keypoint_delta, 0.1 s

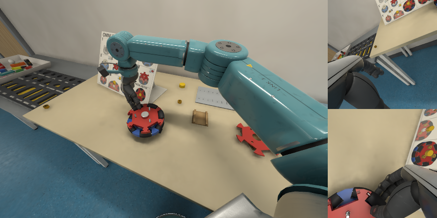R -113 313 338, 38 82 -43, -50 57 65, 20, tips 15 29 124, 24 64 125, 7 63 126. L -478 209 -78, 0 100 0, 22 0 -98, 96, tips 15 13 123, 24 -101 126, 6 -106 125. Base. Head -23 44. Camera 382, 0 70 72, 100 0 0

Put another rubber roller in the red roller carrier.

R500500500498502503502497497t500501500i499498499m500499500 L500500500t500500500i500496498m500500500 B500500500 E501500
